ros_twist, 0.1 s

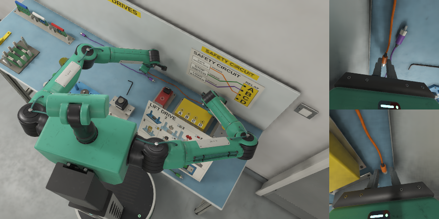R 548 -527 25, 13 -49 -86, 91 -29 30, 31. L 683 -6 40, 15 31 -94, -97 24 -7, 14. Base. Camera -225 -334 1637, 39 8 -92, 28 -96 4

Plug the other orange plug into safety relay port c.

right_twist: {linear: {x: -0.020, y: 0.008, z: -0.013}, angular: {x: 0.15, y: 0.41, z: 0.04}}
right_gripper: {position: 0.027}
left_twist: {linear: {x: 0.000, y: 0.000, z: 0.000}, angular: {x: 0.00, y: 0.00, z: 0.00}}
left_gripper: {position: 0.000}
cmd_vel: {linear: {x: 0.000, y: 0.000}, angular: {z: 0.00}}
